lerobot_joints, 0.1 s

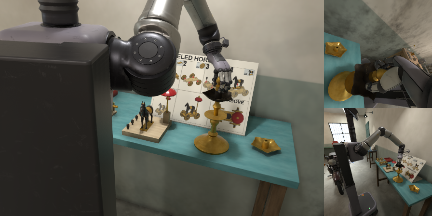R joints 132 4 -23 83 -14 -75 137, 432 -364 237, 0 0 -100, -88 -47 0, 47, tips 13 10 105, 18 69 105, 3 70 105, -10 70 102. Torso joints 838. Base. Camera -431 -215 566, 90 5 -44, 7 -100 4
{"j1.pos": 131.7, "j2.pos": 4.4, "j3.pos": -22.6, "j4.pos": 83.4, "j5.pos": -14.0, "j6.pos": -75.4, "j7.pos": 137.3, "grip.pos": 58, "thumb_x.pos": 12.9, "thumb_y.pos": 9.7, "thumb_z.pos": 104.9, "index_x.pos": 17.6, "index_y.pos": 69.1, "index_z.pos": 105.5, "middle_x.pos": 3.4, "middle_y.pos": 69.5, "middle_z.pos": 105.1, "ring_x.pos": -10.4, "ring_y.pos": 70.0, "ring_z.pos": 102.3, "t1.pos": 838.3, "forward.pos": 0.0, "left.pos": 0.0, "turn_left.pos": 0.0}

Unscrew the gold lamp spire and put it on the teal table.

{"j1.pos": 131.7, "j2.pos": 4.4, "j3.pos": -22.6, "j4.pos": 83.4, "j5.pos": -14.0, "j6.pos": -75.4, "j7.pos": 137.3, "grip.pos": 50, "thumb_x.pos": 12.9, "thumb_y.pos": 14.7, "thumb_z.pos": 104.9, "index_x.pos": 17.6, "index_y.pos": 64.1, "index_z.pos": 105.5, "middle_x.pos": 3.4, "middle_y.pos": 64.5, "middle_z.pos": 105.1, "ring_x.pos": -10.4, "ring_y.pos": 65.0, "ring_z.pos": 102.3, "t1.pos": 838.3, "forward.pos": 0.1, "left.pos": -0.2, "turn_left.pos": 0.0}
